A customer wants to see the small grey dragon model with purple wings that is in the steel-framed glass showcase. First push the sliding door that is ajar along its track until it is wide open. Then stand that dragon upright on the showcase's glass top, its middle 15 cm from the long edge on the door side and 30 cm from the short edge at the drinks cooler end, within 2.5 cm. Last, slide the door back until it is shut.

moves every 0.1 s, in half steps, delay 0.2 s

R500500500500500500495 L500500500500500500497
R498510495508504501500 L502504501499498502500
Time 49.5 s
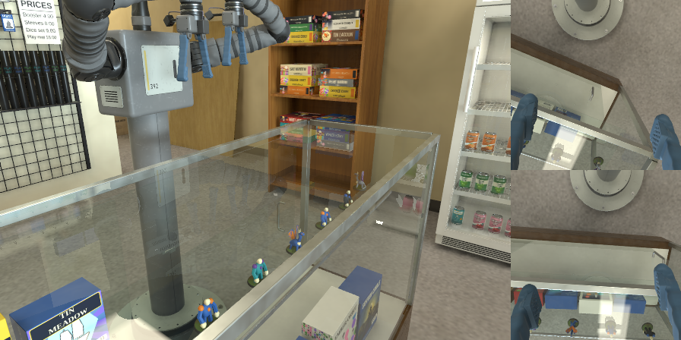C518 R455518516500600500539500592124e415470445 L482510574500600500539500592124e523478638

R492526488520512500486 L504512500496496505491
R486548478537522501500 L507520499492492508500
R480568471551532503480 L510528498489490510492
R478580471560538502500 L514534498488488512500
R476586474565544502490 L517540496486484516491
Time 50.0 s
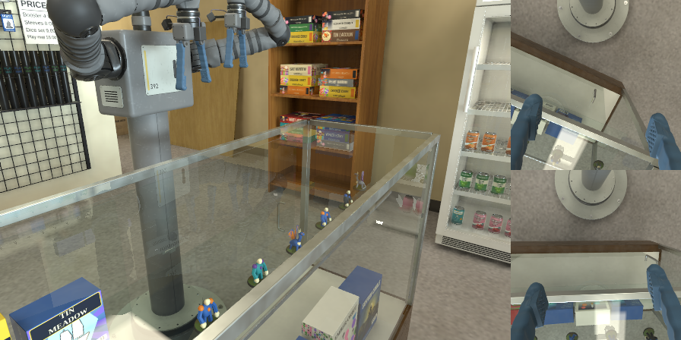C518 R453525513500598520549483585101e405485436 L483513574496600496535505594107e524483641

R480586480565546502500 L517546496484482517500
R486586487562548503491 L519552497481480518491
R493586497560550502500 L519554497481478518500
R498584504559554504490 L519554497481478518490
R506584511557556503500 L518552495481476518500
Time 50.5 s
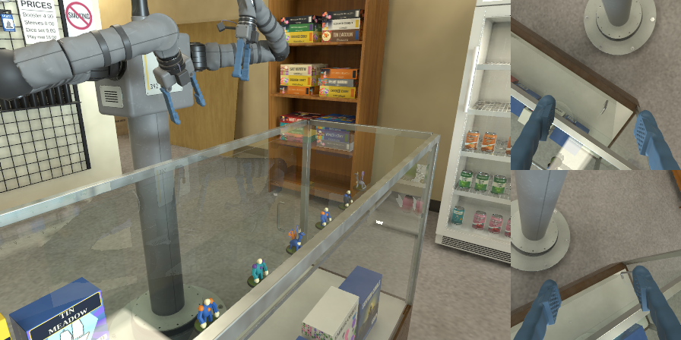C518 R450543509512580559572452550082e376509429 L486522573486597483522520596089e524496651

R516586518557556505489 L518554493480476520490
R525588527554558506500 L518554493482476521500e462564566
R534592532551560507490 L520554494483476519495e458558567
R542594538548560510500 L518554493483476519500
R551598544547562512490 L518554493481474518500
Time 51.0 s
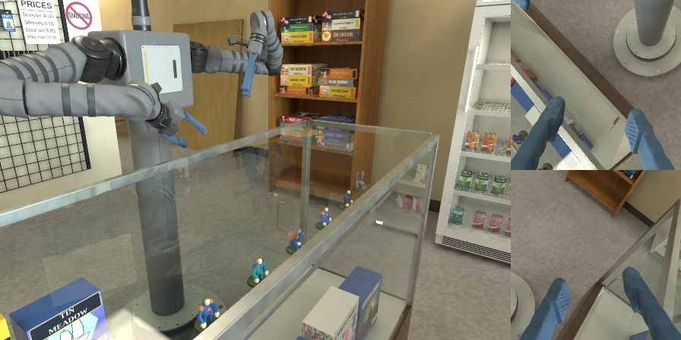C518 R453565514543547577584447485050e349519434 L491536571475590464497537593064e516515669

R559600550545560513500 L517552492482474516500
R562600553540560513491 L516550494482474516500
R565598555537556516500 L516548494485476515500
R569596557534554517500e576604531 L516544494485478515500
R571594557529552519500e587604541 L512538492488480512500
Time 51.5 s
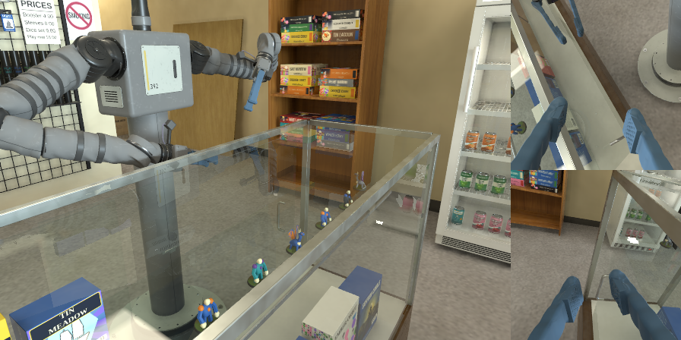C518 R465585523570529565572467438031e351535438 L494547570472581448476546585064e507520681

R572594560523550521500e592606554 L511530494489482510500
R573592563517548525500e598604565 L508524497492486508500
R576588566514546528503 L505518498493490506500
R576584571510546531500 L503510499
R577580573505544533500 L503506499497496501500
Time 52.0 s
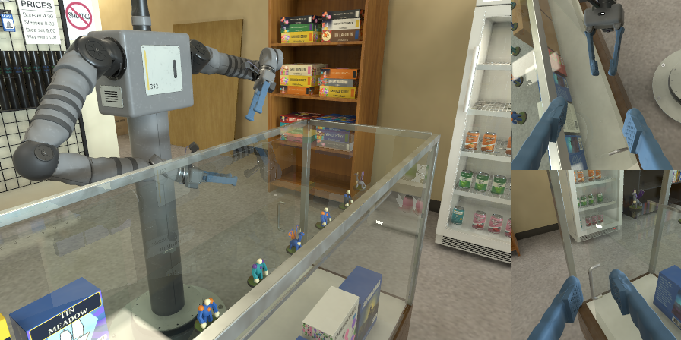C518 R482608537587532537541495409031e373564452 L497555568473573438460550577064e498520690

R578576576503546534500
R580574577499546537496 L500500500
R580568577498546539500
R579562574496546540500
R568550565495540535506
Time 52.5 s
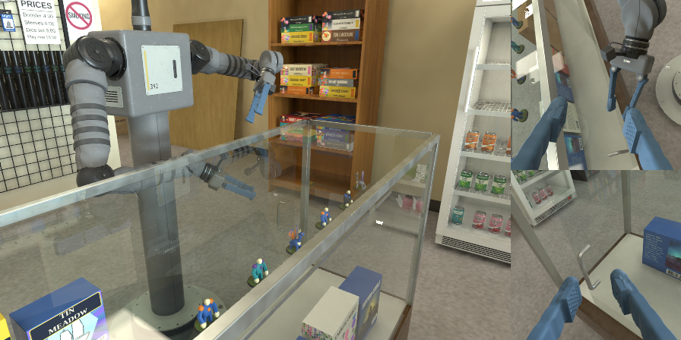C518 R500627552583555508506504400034e394584482 L497555568474573436458551575064e498520691

R554534552496532529500
R536516533496522518500
R518504519498510510500
hold
hold
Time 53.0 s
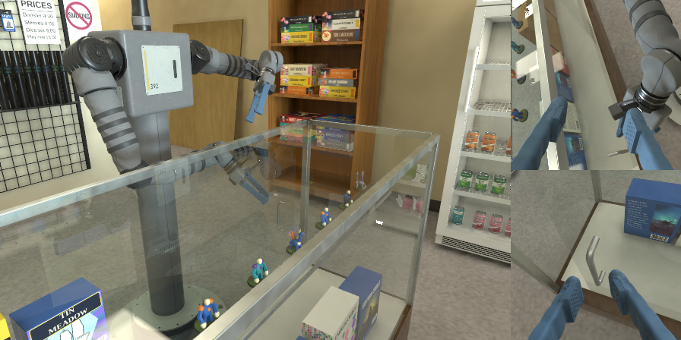C518 R510635562570570488483500401030e406589510 L497555568474573436458551575064e498520691

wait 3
R502498501
hold
R502500501
hold
hold
R502502501500500500494 L500502500499500502500
R513514499 L503512497496494505500
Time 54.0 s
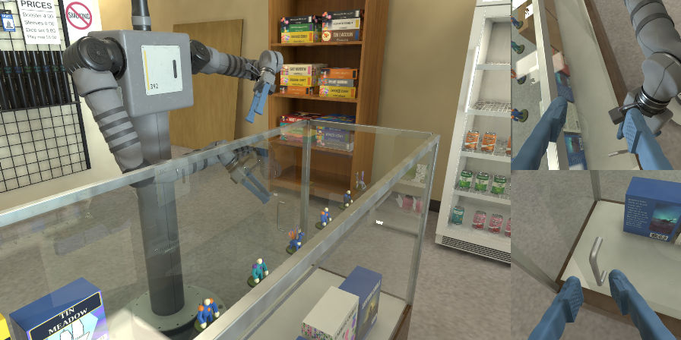C518 R510634562570571488483500401030e406589510 L497555568474572436458551575064e498520691

R528526497500500500487 L507524494492488509500
R537536495 L508540491487480514500
R540540494500500500495 L511552490484474517500
R537538495 L513558490481468518500
R529534493503500499500 L513558490479466519500
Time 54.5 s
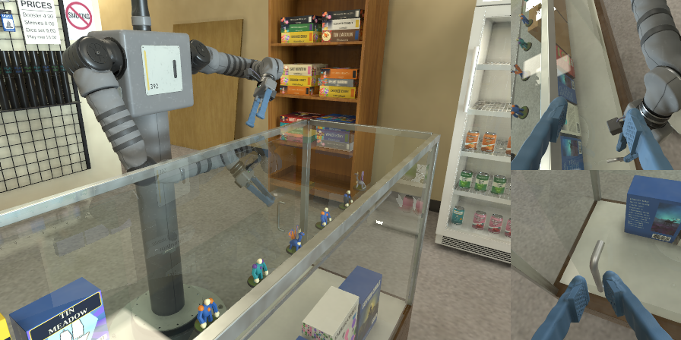C518 R516640562570571488483499401013e411587511 L499562567475566429447552567064e494519694

R507520479503502499500 L511556494479464519500
R481510459502504501500 L511556496479462517500
R454504432500508500500 L511554500480462515500
R436504408499510502500 L511552500482462516500
R427504393497512501500 L512550503483462514500
